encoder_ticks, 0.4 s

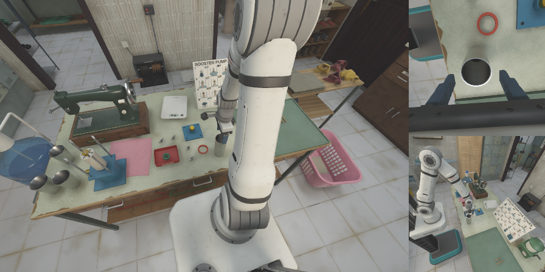R joints 14 19 136 1 25 -101, 409 -88 173, 0 0 -100, 100 -7 0, 75. Torso joints 580. Base. Camera -7 128 802, 56 -17 -81, -30 -96 0
2211,2268,3590,2054,2333,904,75,580,0,0,2048

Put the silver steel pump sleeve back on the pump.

2211,2278,3590,2043,2326,891,75,580,0,0,2048
